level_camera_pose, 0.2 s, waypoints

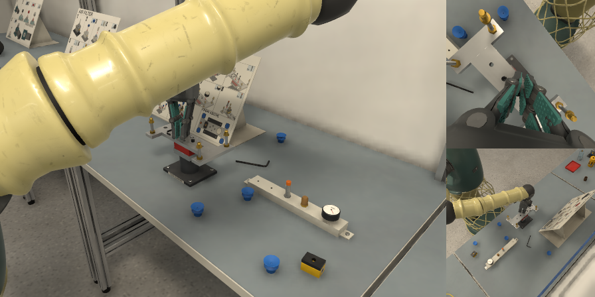R -115 446 903, -5 98 -20, -97 0 24, 8. Camera 576, 0 48 87, 100 1 0
R471612476495598480403500524008

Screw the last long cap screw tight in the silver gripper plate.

R470612476486598484424500565000
